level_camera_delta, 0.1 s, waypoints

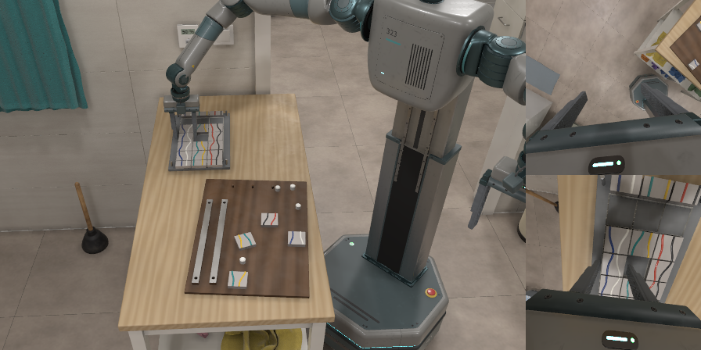R -303 1220 1675, 0 100 0, 100 0 5, 64. L 481 785 724, 0 100 0, -73 0 68, 128. Base. Camera 1262, 0 65 76, 100 0 0

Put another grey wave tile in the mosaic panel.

R517469447500500500503 L501500500500500500500 B500500500
